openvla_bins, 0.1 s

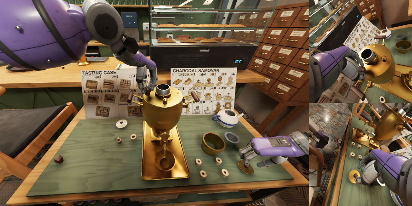R 370 222 385, 0 80 60, -94 -20 26, 28, tips 15 26 124, 23 68 125, 6 68 126, -10 40 66. L -28 -54 385, 0 80 60, -64 46 -61, 20, tips 14 -30 124, 24 -65 125, 6 -65 125, -10 -43 58. Base. Head -8 37. Camera 479, 0 -80 -60

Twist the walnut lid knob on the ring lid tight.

128 128 128 128 128 128 73 128 128 128 128 128 128 128 128 128 128 128 128 128 128 127 128 109 113 58 128 128 128 128 128 128 128 128 128 128 128 128 128 128 128 128 128
